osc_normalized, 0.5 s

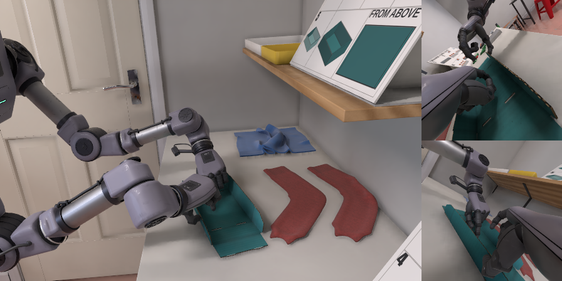R 591 -105 57, 29 45 -85, 54 65 53, 38, tips 12 11 117, 24 85 120, 5 44 74, -11 40 66, -27 37 60. L 618 19 0, 21 -16 -96, -10 98 -19, 0, tips 32 -78 95, 26 -108 122, 5 -40 64, -11 -37 58, -27 -36 55. Base. Camera 596 -814 490, 3 94 -35, 100 -5 -6

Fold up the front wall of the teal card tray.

[0.072, -0.015, -0.103, 0.026, -0.093, 0.002, 0.22, -0.012, -0.003, 0.002, 0.000, 0.000, 0.000, 0.000, 0.000, 0.000, 0.000, 0.000, 0.000, 0.000, 0.000, 0.000, 0.000, 0.000, 0.000, 0.000, 0.000, 0.000, 1.00, 0.000, 0.000, 0.000, -0.001, -0.013, 0.004, 0.000, 0.000, 0.000, 0.000, 0.000, 0.000, 0.000, 0.000, 0.000, 0.000, 0.000, 0.000]
